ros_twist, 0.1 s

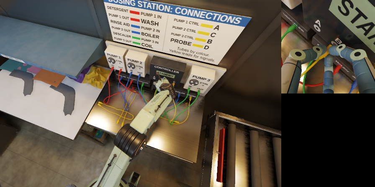R 749 -50 1090, 64 33 -70, 36 -93 -11, 8, tips 0 -12 147, 8 5 144, -12 8 147. Base. Camera 199 -141 1909, 44 20 -88, 38 -93 -2

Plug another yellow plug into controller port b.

twist: {linear: {x: 0.011, y: 0.002, z: 0.000}, angular: {x: 0.00, y: 0.00, z: 0.00}}
gripper: {position: 0.002}
thumb: {thumb_x: 0.000, thumb_y: 0.000, thumb_z: 0.000}
index: {index_x: 0.000, index_y: 0.000, index_z: 0.000}
middle: {middle_x: 0.000, middle_y: 0.000, middle_z: 0.000}
cmd_vel: {linear: {x: 0.000, y: 0.000}, angular: {z: 0.00}}
